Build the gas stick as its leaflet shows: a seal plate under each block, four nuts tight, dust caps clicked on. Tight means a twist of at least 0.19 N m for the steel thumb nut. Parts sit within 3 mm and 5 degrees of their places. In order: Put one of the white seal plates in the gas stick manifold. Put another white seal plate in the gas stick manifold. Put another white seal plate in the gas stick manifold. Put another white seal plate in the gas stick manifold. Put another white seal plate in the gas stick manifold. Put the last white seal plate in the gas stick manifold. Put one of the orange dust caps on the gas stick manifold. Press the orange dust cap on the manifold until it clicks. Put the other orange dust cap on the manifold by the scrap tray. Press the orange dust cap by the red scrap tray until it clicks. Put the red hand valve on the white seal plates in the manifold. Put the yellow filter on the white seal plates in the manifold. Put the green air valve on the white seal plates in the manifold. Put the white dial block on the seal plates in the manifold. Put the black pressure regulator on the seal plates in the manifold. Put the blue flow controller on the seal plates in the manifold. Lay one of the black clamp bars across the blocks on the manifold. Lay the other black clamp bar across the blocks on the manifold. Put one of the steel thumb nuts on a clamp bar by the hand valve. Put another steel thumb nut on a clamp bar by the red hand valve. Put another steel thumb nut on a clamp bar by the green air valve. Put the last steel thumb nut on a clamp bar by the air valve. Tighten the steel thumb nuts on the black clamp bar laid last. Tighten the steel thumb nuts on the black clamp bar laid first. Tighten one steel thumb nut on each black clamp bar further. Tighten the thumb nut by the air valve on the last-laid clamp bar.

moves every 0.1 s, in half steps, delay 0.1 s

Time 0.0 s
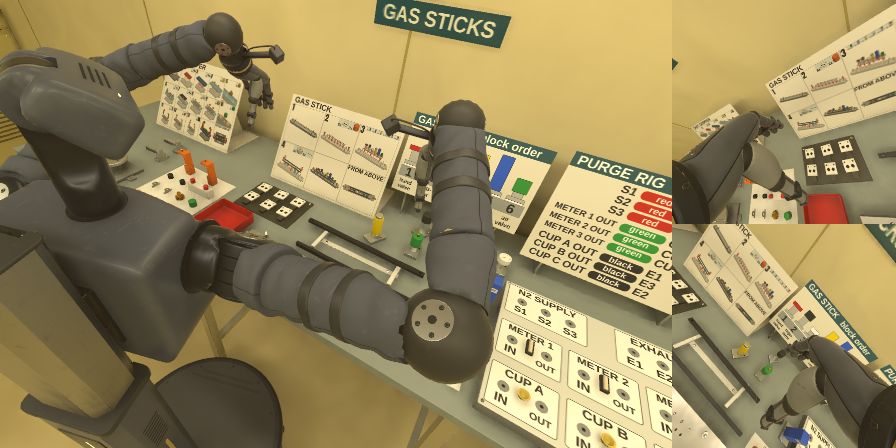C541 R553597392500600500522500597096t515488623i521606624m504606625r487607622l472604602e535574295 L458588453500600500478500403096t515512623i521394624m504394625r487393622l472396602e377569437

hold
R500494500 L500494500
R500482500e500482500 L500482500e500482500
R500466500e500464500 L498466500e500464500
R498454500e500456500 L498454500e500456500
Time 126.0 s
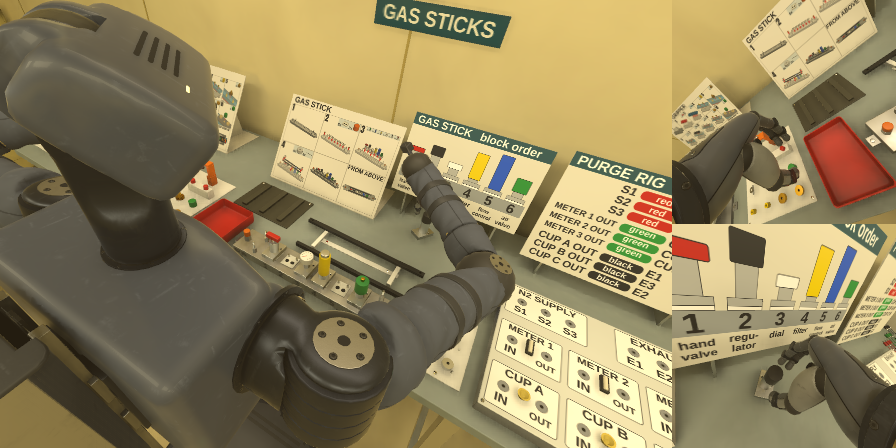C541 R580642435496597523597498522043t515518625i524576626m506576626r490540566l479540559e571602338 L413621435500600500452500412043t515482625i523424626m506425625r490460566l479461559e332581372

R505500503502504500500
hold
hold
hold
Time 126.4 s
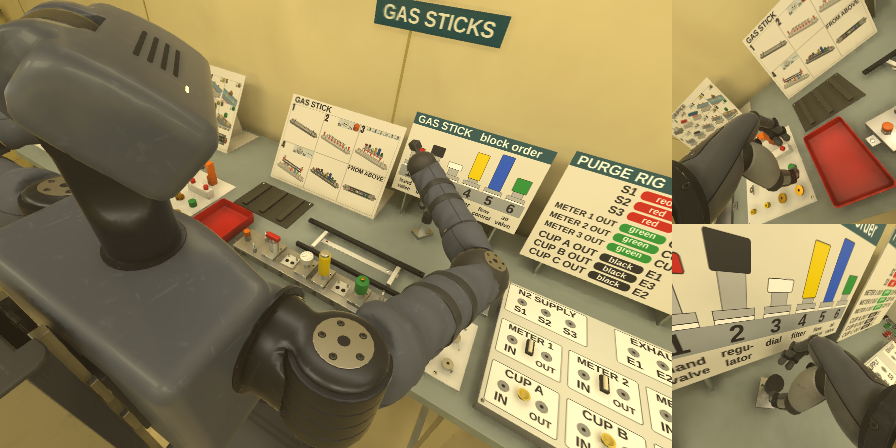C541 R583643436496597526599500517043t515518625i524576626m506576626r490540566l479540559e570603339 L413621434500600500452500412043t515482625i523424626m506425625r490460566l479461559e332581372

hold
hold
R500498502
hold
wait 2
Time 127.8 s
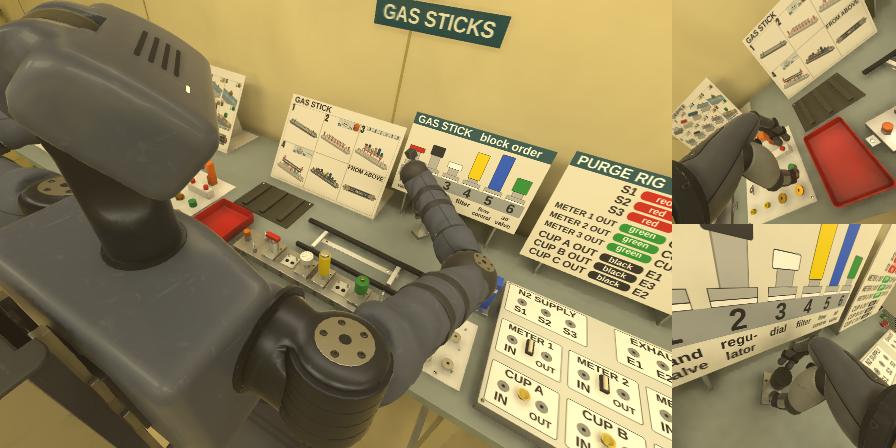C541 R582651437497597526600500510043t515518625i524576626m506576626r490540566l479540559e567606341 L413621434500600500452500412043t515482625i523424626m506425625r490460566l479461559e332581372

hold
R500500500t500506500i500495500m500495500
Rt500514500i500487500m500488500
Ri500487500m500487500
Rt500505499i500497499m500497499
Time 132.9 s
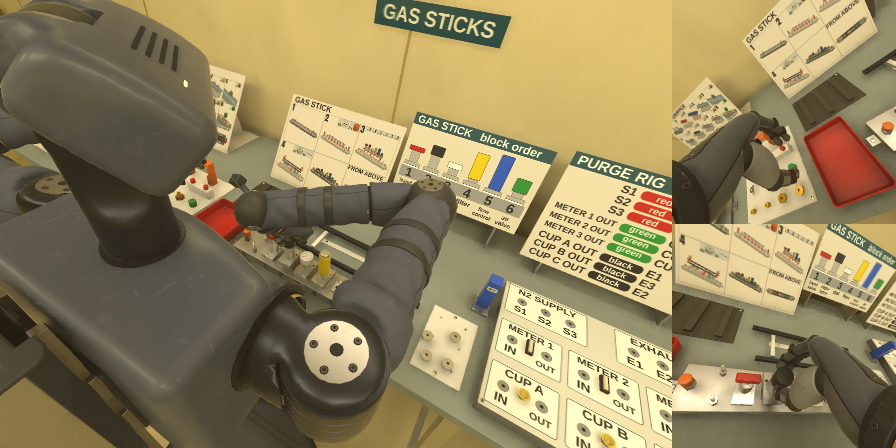C541 R482642394486597520577498564023t513529624i523566625m505568625r490543556l478542551e547583360 L413621435500600500452500412043t515482625i523424626m506425625r490460566l479461559e332581372

R500506500
hold
hold
R500502498t503520494i499490497m500488496
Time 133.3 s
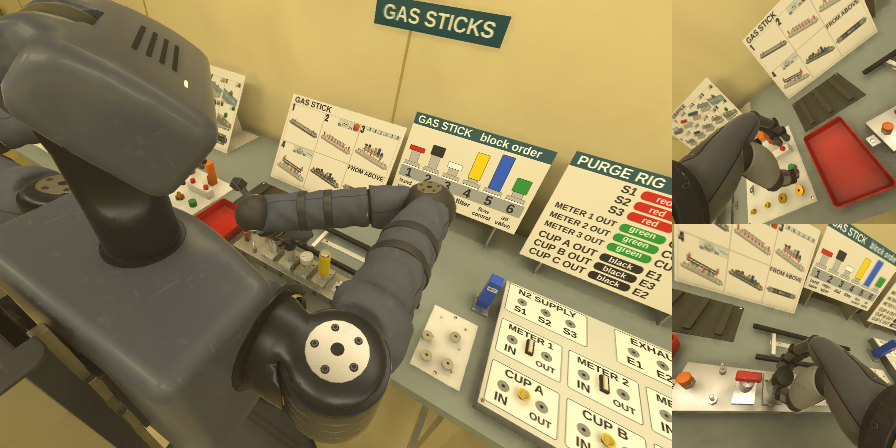C541 R482643394486597521577498564024t514529624i523566625m505568625r490543556l478542551e547584360 L413621435500600500452500412043t515482625i523424626m506425625r490460566l479461559e332581372

Rt501507498i500497499m500496499
Rt500499500i500501500m500501500
Rt499498500i500502500m500502500
Rt499497500i499503500m500503500
Rt500496500i499503500m500504500
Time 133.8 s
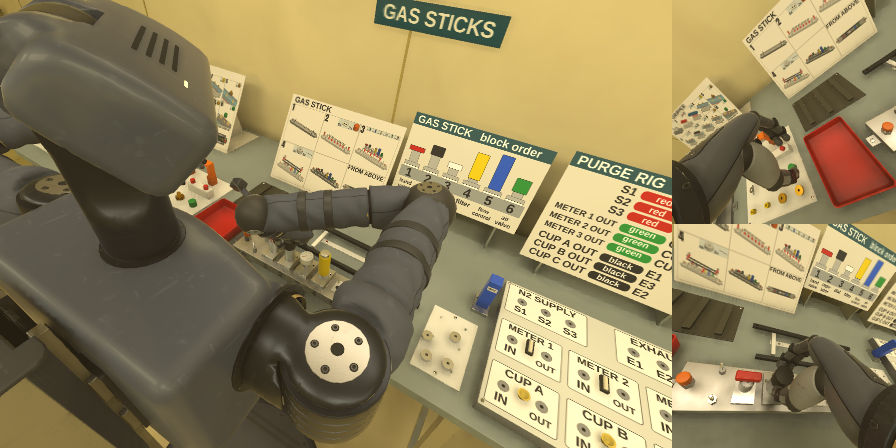C541 R482644394486597521577498564029t513526624i524569625m505571625r490543556l478542551e547585360 L413621435500600500452500412043t515482625i523424626m506425625r490460566l479461559e332581372

R500500500t501494500i500505500m500504500r500498504l500498503
Rm501502500r500499504l501497505
R500496500i500501500m501499500r500498507l500499503
R500480500l501499505
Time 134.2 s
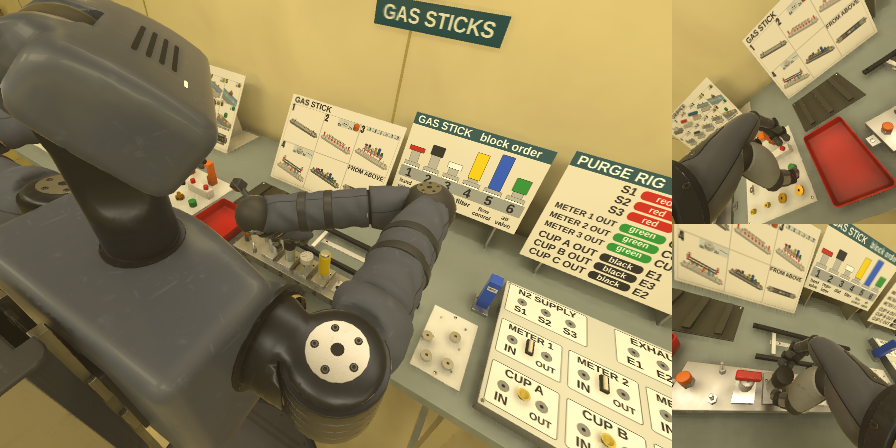C541 R482643394486597520577498564038t514521624i524573625m506574625r490541560l478540555e547584360 L413621435500600500452500412043t515482625i523424626m506425625r490460566l479461559e332581372

R500460500i500499500r500500504
R500442500r500500502l501499504e503464497
R500434498r500500502e501442494
R500442500e496434493
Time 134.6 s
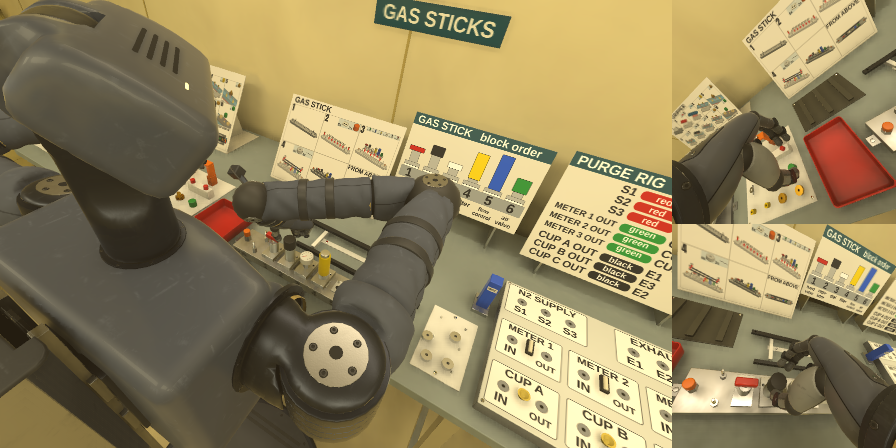C541 R482632394486597521577498564037t514521624i524572625m506573625r490541565l479539559e548577359 L413621434500600500452500412043t515482625i523424626m506425625r490460566l479461559e332581372

R500458500r500500501l500500501e498452493
R500478500r500500501
R502492500
hold
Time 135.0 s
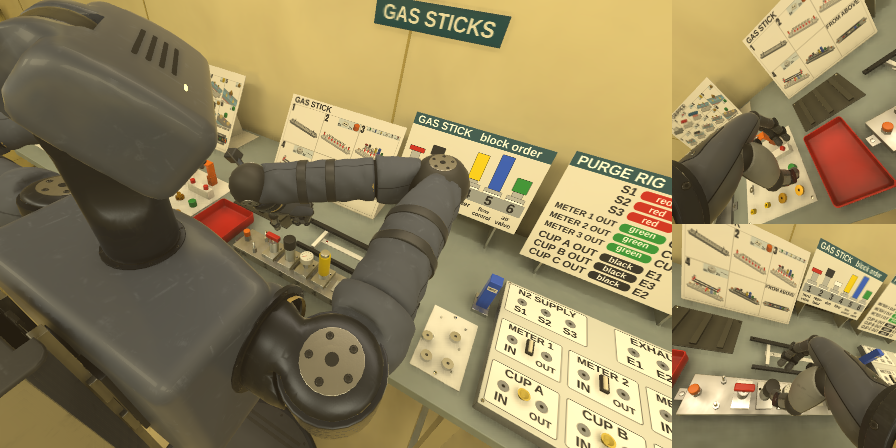C541 R482626394486597521577498564037t514521624i524572625m506573625r490540566l479539560e548570358 L413621435500600500452500412043t515482625i523424626m506425625r490460566l479461559e332581372

hold
B499500500
B491500499
B477500498
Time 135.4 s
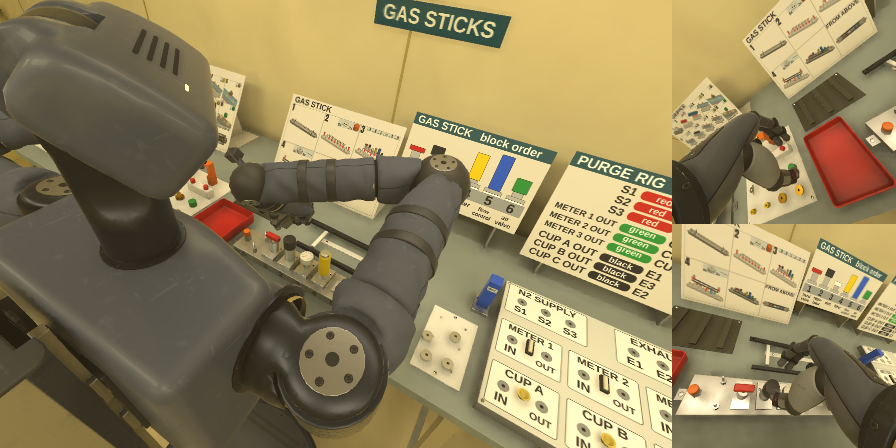C541 R482627393486597520577498564037t514521624i524572625m506573625r490540566l479539560e547570357 L413621434500600499452499412043t515482625i523424626m506425625r490460566l479461559e332581371

B462500496
B452500494
B448500493
B451500493
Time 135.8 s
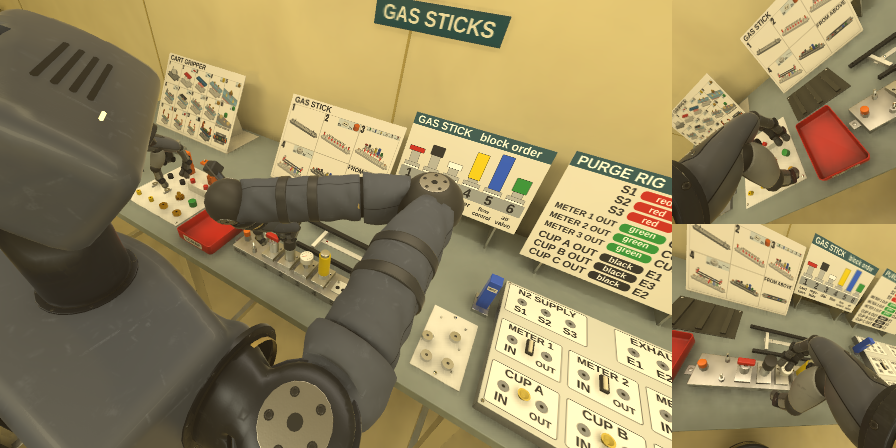C541 R474626378486597521578498563037t514521624i524572625m506573625r490540566l479539560e541570344 L406621419500600500451500413043t515482625i523424626m506425625r490460566l479461559e326581361

B460500494
B474500496
B489500498
hold
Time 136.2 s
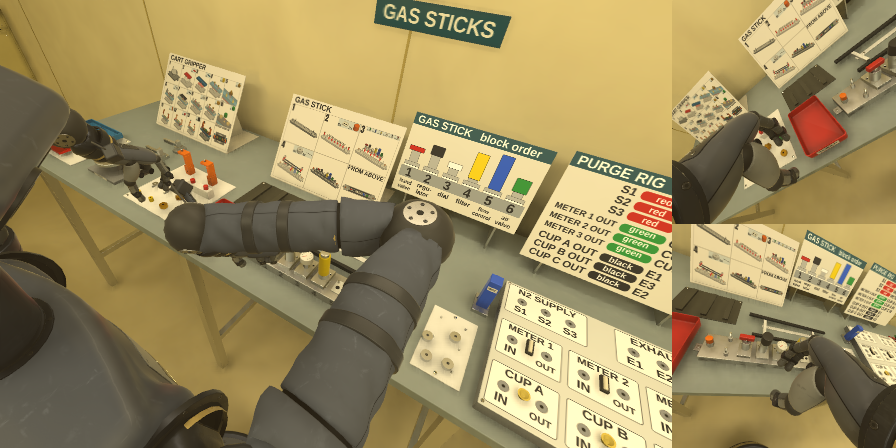C541 R468626364487597521579497561037t514521624i524572625m506573625r490540566l479539560e533570327 L400621406500600500449500414043t515482625i523424626m506425625r490460566l479461559e318581347

hold
hold
hold
hold
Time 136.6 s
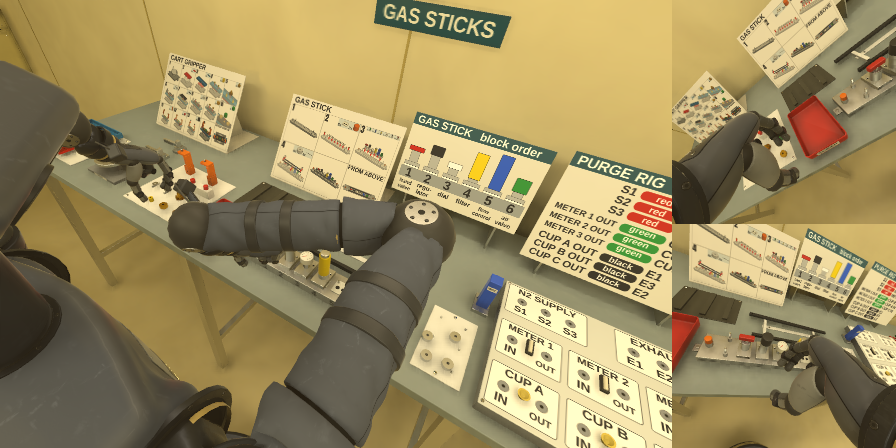C541 R469626365487597521579498561037t514521624i524572625m506573625r490540566l479539560e533570327 L401621407500600500449500414043t515482625i523424626m506425625r490460566l479461559e318581347

hold
hold
R526502502498498500500t501498500i500502500m500502500
R555502501499496498500
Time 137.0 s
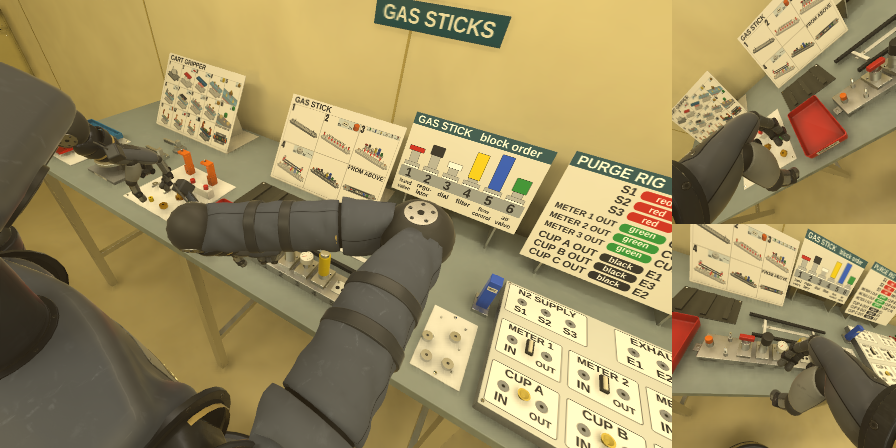C541 R469626365487597521579498562037t514520624i524572625m506573625r490540566l479539560e533570327 L401621407500600500449500414043t515482625i523424626m506425625r490460566l479461559e318581347

R582502501499494498500
R600504504497492497500
R608506506495492497500e582500419
R608506506495492497500e575500413
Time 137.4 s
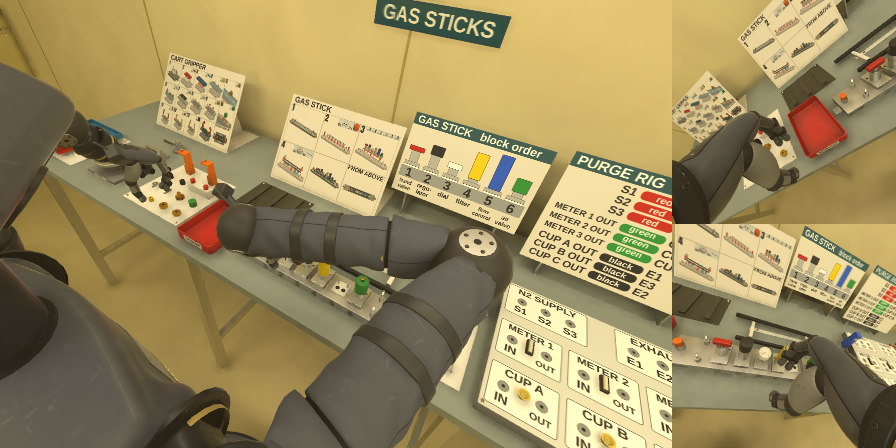C541 R491628366488598517575498566041t515519624i524574625m506575625r490540566l479539560e552571311 L401621407500600500449500414043t515482625i523424626m506425625r490460566l479461559e318581347

R606504505497492495500e565502413
R606504503497492495500e556506413
R608504506497492495500e548508415
R610506506497492497500e539506417
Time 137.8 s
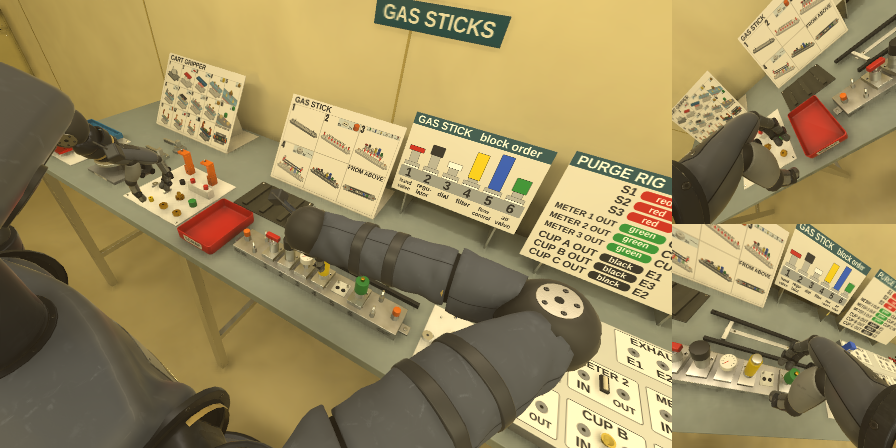C541 R512628367490598514571497570041t515519624i524574625m506575625r490540566l479539560e562571297 L401621407500600500449500414043t515482625i523424626m506425625r490460566l479461559e318581347

R608504506495492497500e531510425
R606504505495492495500e525510432
R606504505497492495500e520508437
R608504506497492495500
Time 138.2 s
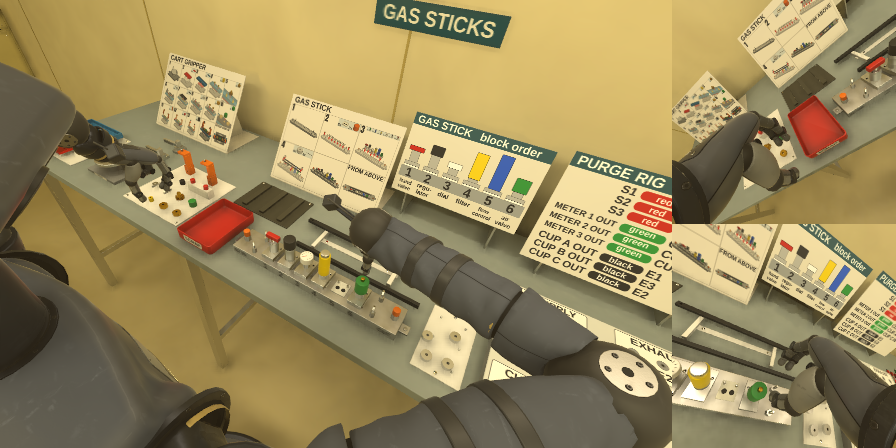C541 R538630368492599510566498575041t515519624i524574625m506575625r490540566l479539560e570574277 L401621407500600500449500414043t515482625i523424626m506425625r490460566l479461559e318581347

R608506506497492495500
R608506506497492497500
R608504506497492497500
R608504504497492495500e503502480
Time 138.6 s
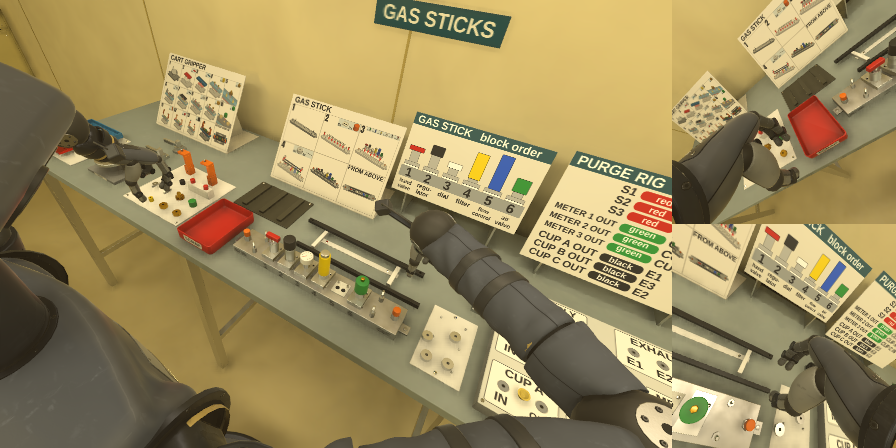C541 R562631370494600506561499580041t515519624i524574625m506575625r490540566l479539560e572576269 L401621407500600500449500414043t515482625i523424626m506425625r490460566l479461559e318581347

R606506503495492495500
R606504505497492495500
R605506507497492495500
R608506506497492495500
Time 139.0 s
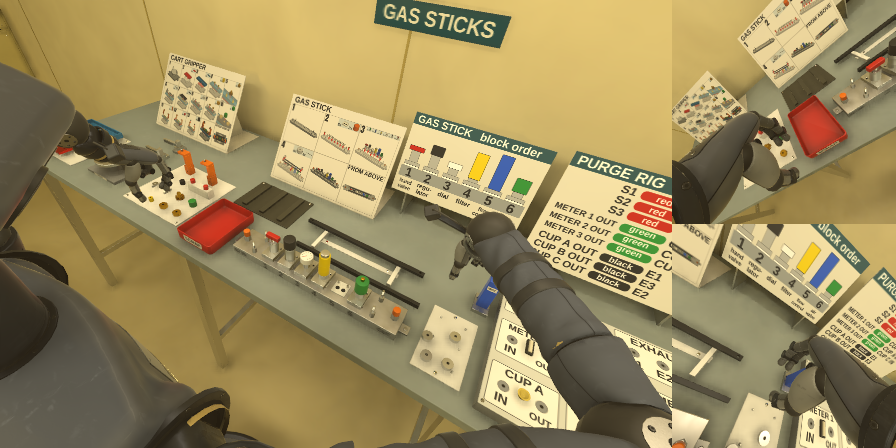C541 R586632371497600503556500583041t515519624i524574625m506575625r490540566l479539560e572578268 L401621407500600500449500414043t515482625i523424626m506425625r490460566l479461559e318581347

R606504505497490495500
R598506505497492495500e496506532
R567514504497494495500
R537522501
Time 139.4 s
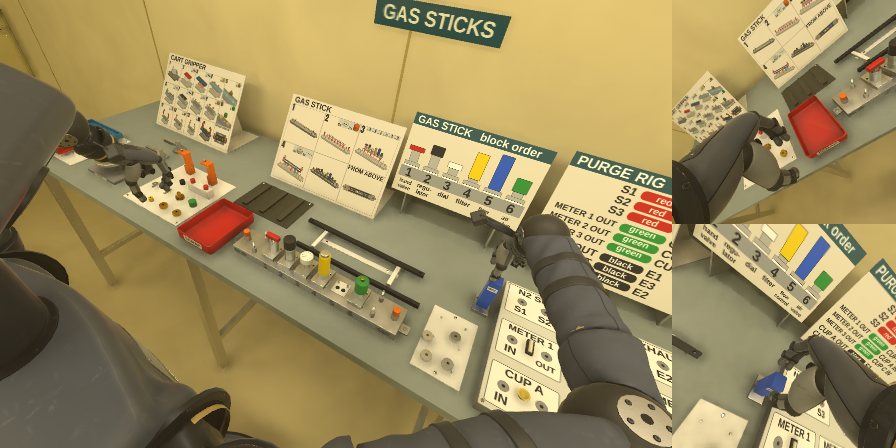C541 R606634372499600500550501586041t515519624i524574625m506575625r490540566l479539560e572580274 L401621407500600500449500414043t515482625i523424626m506425625r490460566l479461559e318581347

R515516499
hold
hold
hold
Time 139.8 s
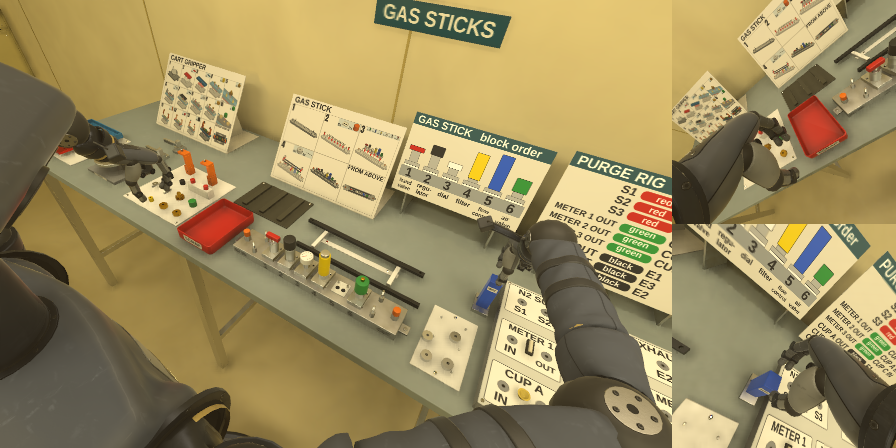C541 R608636372500600500550500586041t515519624i524574625m506575625r490540566l479539560e572581275 L401621407500600500449500414043t515482625i523424626m506425625r490460566l479461559e318581347

R498520501
R496540499
R496546499
R498540500
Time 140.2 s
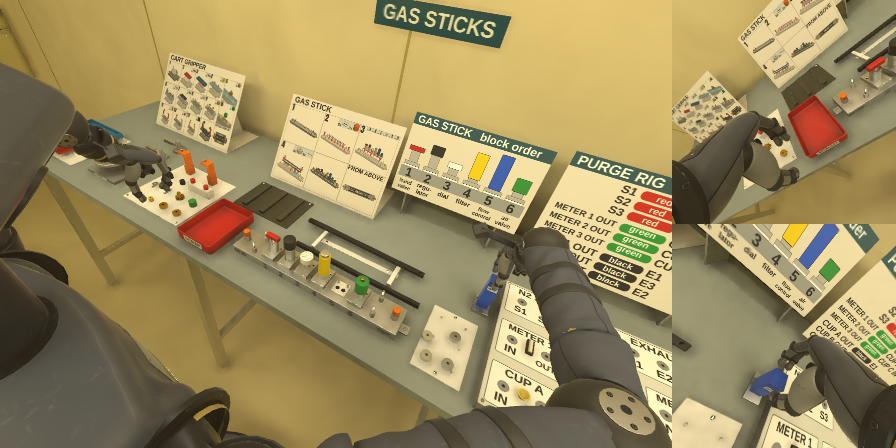C541 R607643372500600500550500586041t515519624i524574625m506575625r490540566l479539560e572583275 L401621407500600500449500414043t515482625i523424626m506425625r490460566l479461559e318581347

R500524500
hold
hold
Rt500504500i500497500m500496500
Rt500512500i500489500m500488500
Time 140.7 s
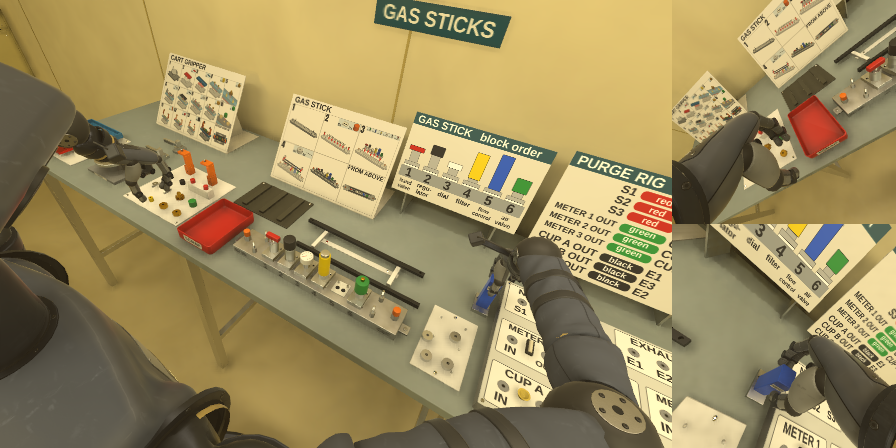C541 R607646372500600500550500586041t515519624i524574625m506575625r490540566l479539560e572585275 L401621407500600500449500414043t515482625i523424626m506425625r490460566l479461559e318581347

Ri500489500m500488500
Rt500510500i500490500m500494499
Rt500503499i500499499
R498500500t501514496i499494498m499492496r500500498l500500498
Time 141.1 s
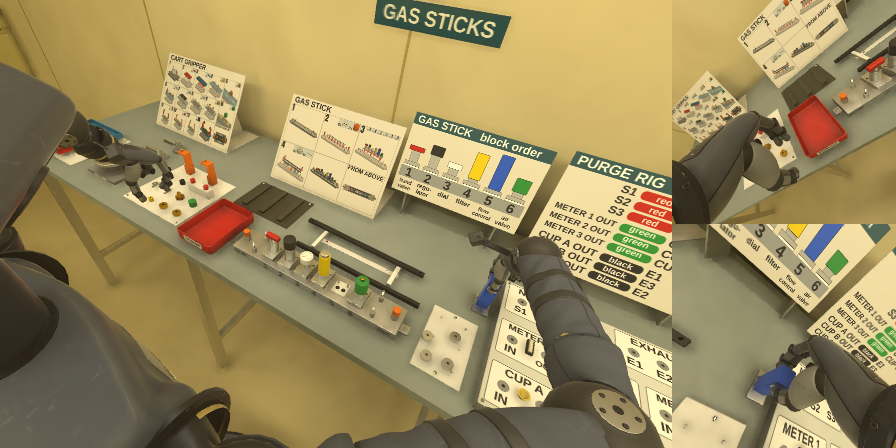C541 R607646372500600500550500586027t515525625i524567626m506567626r490540566l479539560e572585275 L401621407500600500449500414043t515482625i523424626m506425625r490460566l479461559e318581347

Rt502524492i498489496m499487495r500500497l501500497
Rt503527490i498487496m499486494
R500496500t503527490i498486495m500485494r500500497l501501497
R498476500i498486496r500500497
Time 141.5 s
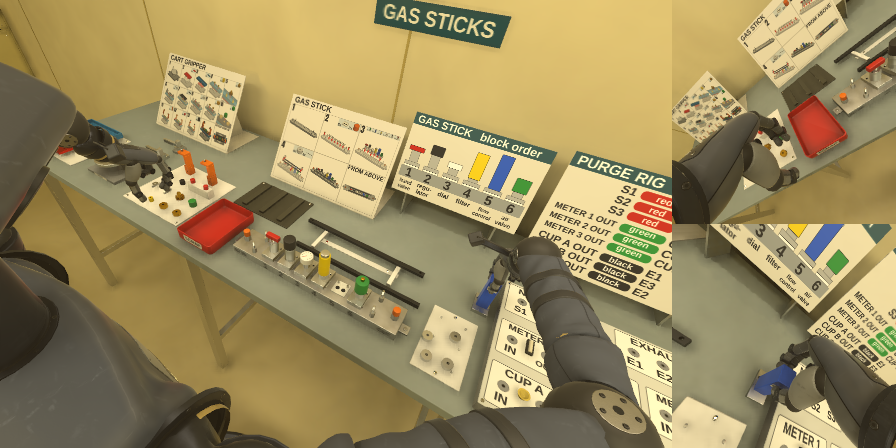C541 R607646372500600500550500586024t515527624i524566625m506566625r490540563l479539557e572585275 L401621407500600500449500414043t515482625i523424626m506425625r490460566l479461559e318581347

R494450501l501500498
R475434502r500500497l500500498e500464490
R449434500
R421446501r500501497l500500498
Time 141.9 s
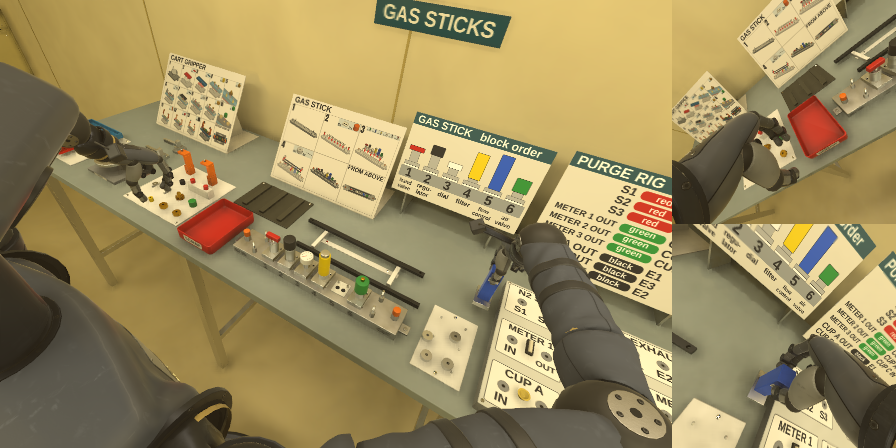C541 R602635372500600500550500586024t515527624i523566625m507566625r490540559l479540554e572579273 L401621407500600500449500414043t515482625i523424626m506425625r490460566l479461559e318581347

R404462503
R398470504r500501498l500501498
R398470504
R398470504e496478507
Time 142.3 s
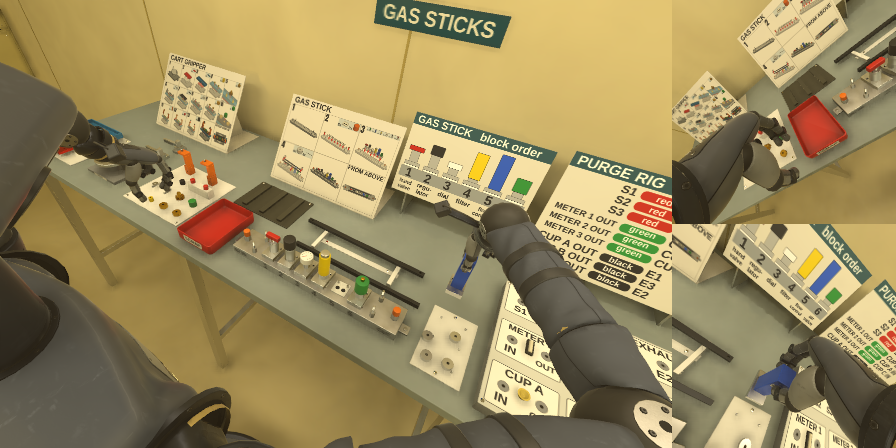C541 R580628373500600500550500586024t515527624i523566625m507566625r490541557l478540552e572575271 L401621407500600500449500414043t515482625i523424626m506425625r490460566l479461559e318581347

R396470503500502500500r500501499l500501499e495476513
R397472502e493478521
R396472503e492480525
R396472503e488474532
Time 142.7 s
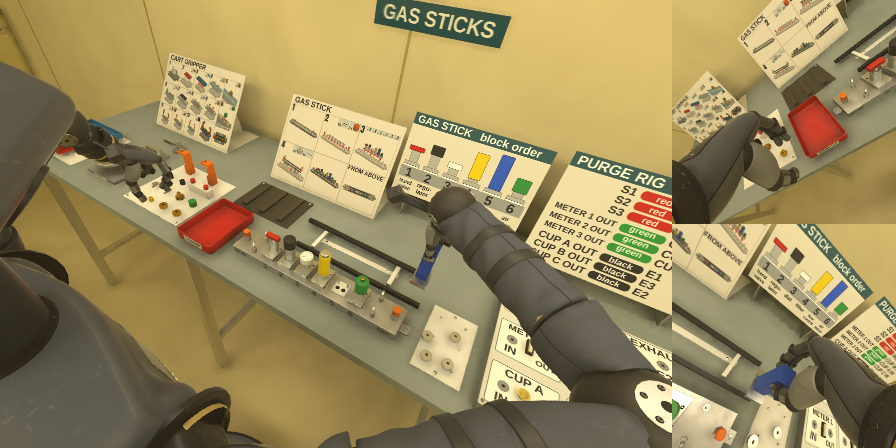C541 R558622373501600500551499586024t515527624i523566625m507566625r490542556l478541551e570570275 L401621407500600500449500414043t515482625i523424626m506425625r490460566l479461559e318581347

R396470503e484472539
R396472503e484474541
R398472504e477474550
R403476503e476474550
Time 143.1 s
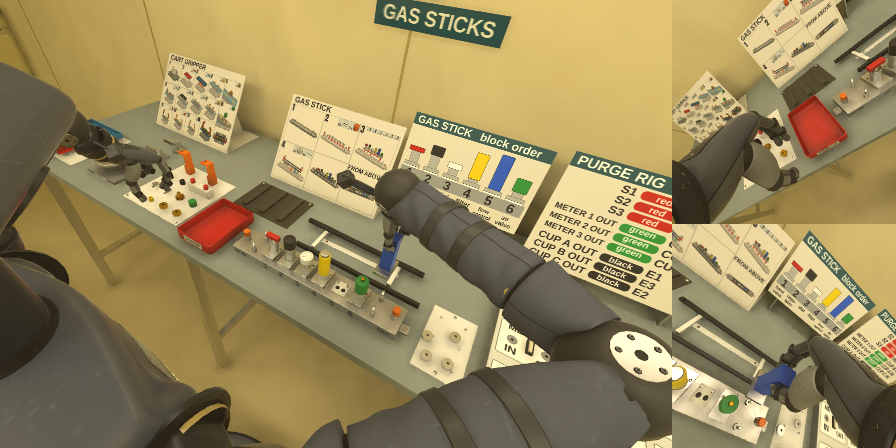C541 R535617374501600500551499586024t515527624i523566625m507566625r490542556l478541551e566565284 L401621407500600500449500414043t515482625i523424626m506425625r490460566l479461559e318581347

R409486502e473478551
R425508502e476488546
R446532501
R467560500
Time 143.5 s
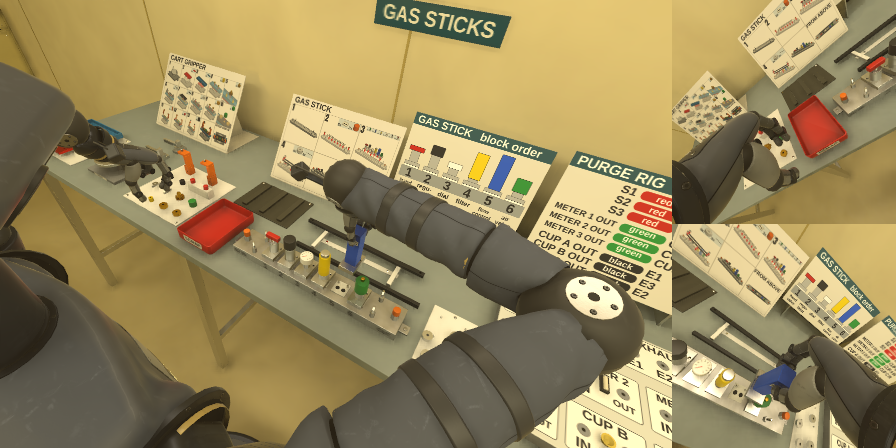C541 R520617375501600500551500586024t515527624i523566625m507566625r490542556l478541551e562562292 L401621407500600500449500414043t515482625i523424626m506425625r490460566l479461559e318581347

R485576501
R496568499
R499550498e502524507
R499524498e499508504
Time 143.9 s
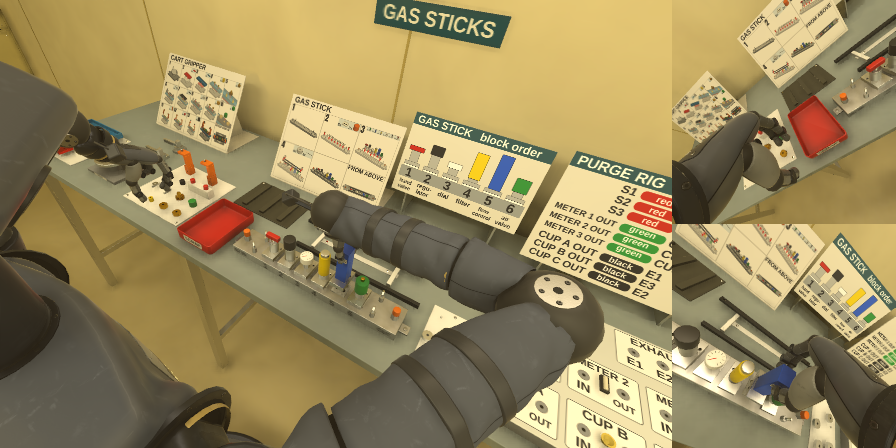C541 R517633375500600500551500586024t515527624i523566625m507566625r490542556l478541551e561570298 L401621407500600500449500414043t515482625i523424626m506425625r490460566l479461559e318581347

hold
hold
R500496500
R500498500
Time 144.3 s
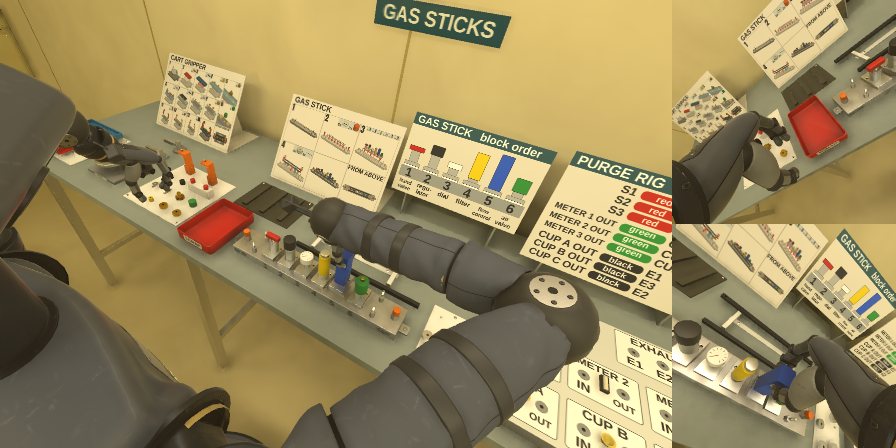C541 R516634375500600500551500586024t515527624i523566625m507566625r490542556l478541551e561570298 L401621407500600500449500414043t515482625i523424626m506425625r490460566l479461559e318581347

R499506498500498500500
R497514497500498498500
R497518497500498498500
R498516500
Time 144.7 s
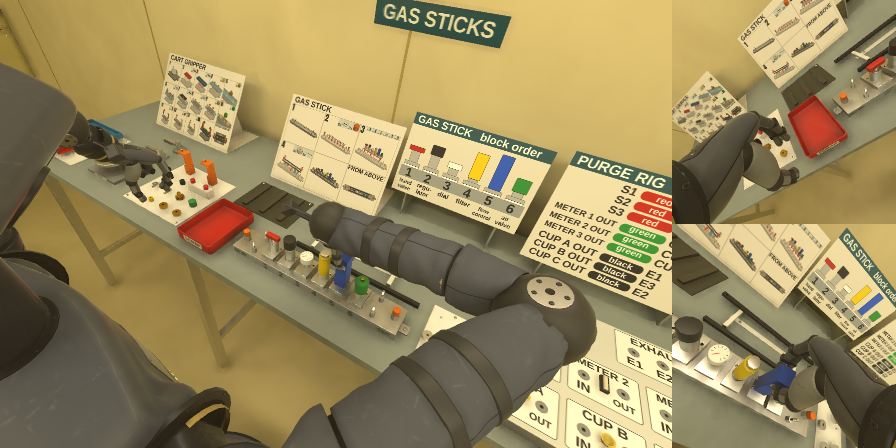C541 R516637374501600500550499587024t516527624i523566625m507566625r490542556l478541551e561572298 L401621407500600500449500414043t515482625i523424626m506425625r490460566l479461559e318581347

R500508500
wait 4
R500500498
hold
hold
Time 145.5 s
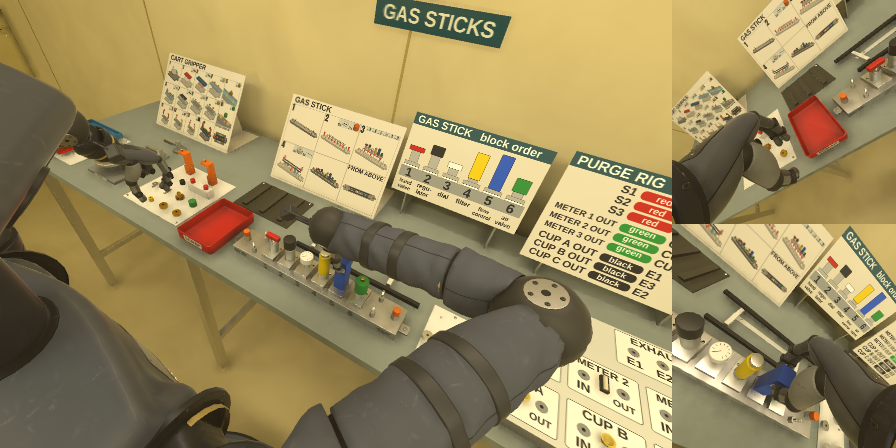C541 R516639374501600500550499587024t516527624i523567625m507566625r490542556l478541551e561572299 L401621407500600500449500414043t515482625i523424626m506425625r490460566l479461559e318581347

R500502498t501514496i499493498m499492497
Rt500499500i500499500m500499500
Rt500499500i500502500m500501500
Rt500498500i500503500m500503500
Rt500497500i500504500m500504500
R500502500t500496500i500504500m500504500
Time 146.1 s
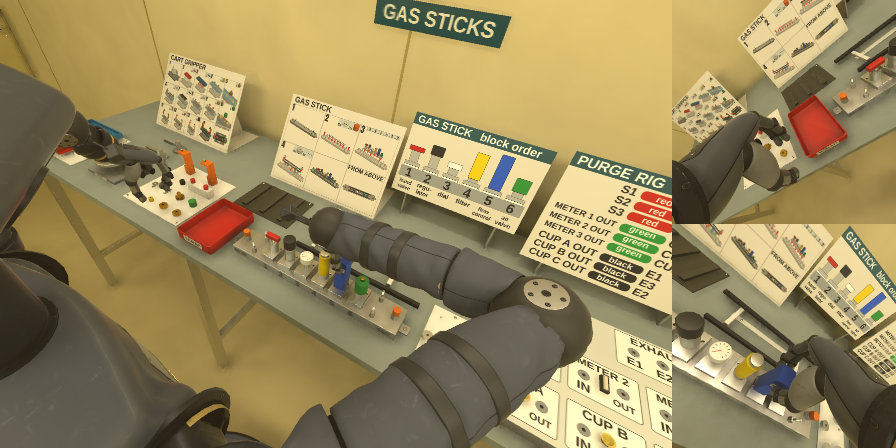C541 R516639374501600500550499587030t516525624i523569625m507569626r490542556l478541551e561573298 L401621407500600500449500414043t515482625i523424626m506425625r490460566l479461559e318581347

Ri500502500
Rr500498503l501498503
R500488500r500498506l501498505
R500470500r500499505l500499504
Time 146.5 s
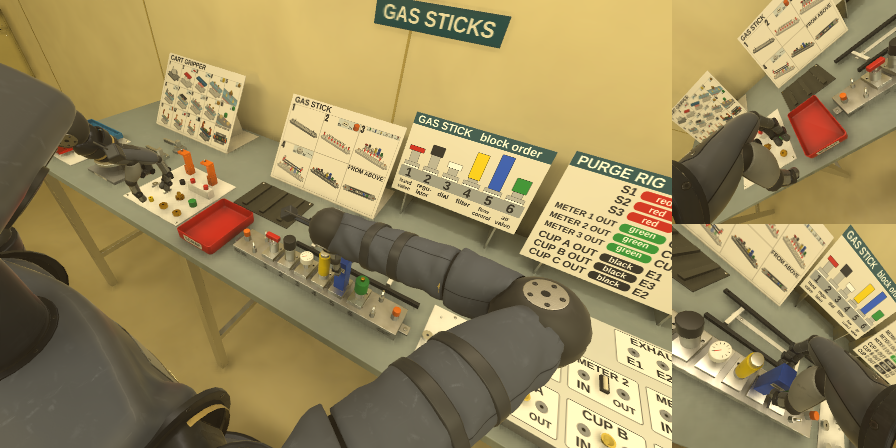C541 R516639374501600500550499587036t515521624i524572626m507572626r490541558l479540552e561572298 L401621407500600500449500414043t515482625i523424626m506425625r490460566l479461559e318581347

R500458500r500500503l500499502
R500458500r500500502l500500502e498470493
R500470498r500500502e497478495
R500486500
